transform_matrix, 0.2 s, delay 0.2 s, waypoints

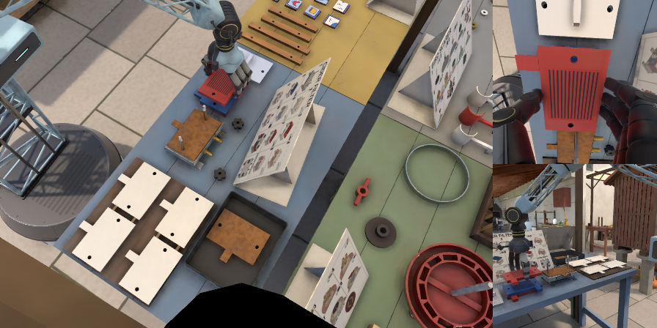R 697 463 93, -1 -1 -100, 100 -7 -1, 104, tips 0 -70 176, 30 58 178, 0 58 178, -30 58 178. Base. Camera 1105 -264 1222, -16 38 -91, 89 45 3
matrix: 0.071 0.997 -0.009 0.697 0.997 -0.071 -0.007 0.463 -0.007 -0.009 -1.000 0.093; gripper: 0.104; thumb: 0.000 -0.070 0.176; index: 0.030 0.058 0.178; middle: 0.000 0.058 0.178; ring: -0.030 0.058 0.178
base: 0.000 0.000 0.000

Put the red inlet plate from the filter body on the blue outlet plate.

matrix: 0.079 0.997 -0.003 0.697 0.997 -0.079 -0.001 0.467 -0.001 -0.003 -1.000 0.054; gripper: 0.090; thumb: 0.000 -0.050 0.177; index: 0.030 0.046 0.178; middle: 0.000 0.046 0.178; ring: -0.030 0.047 0.178
